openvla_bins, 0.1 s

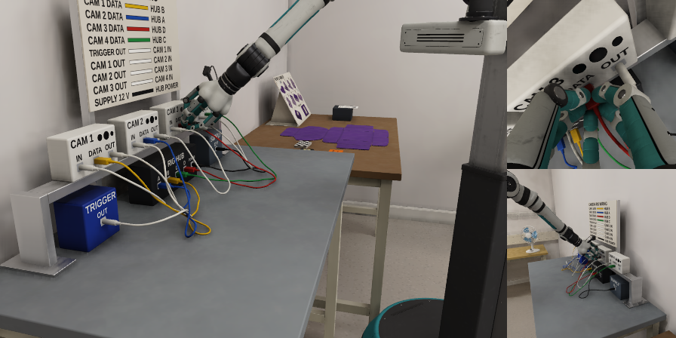R -178 -129 1217, -70 59 40, 65 76 2, 16, tips 0 -15 147, 15 -6 147, 10 14 148, -10 13 147, -15 -5 147. Base. Camera 401, 0 -96 -29

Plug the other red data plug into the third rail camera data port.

129 128 128 128 128 128 0 128 128 128 128 128 128 128 128 128 128 128 128 128 128 128 128 128 128
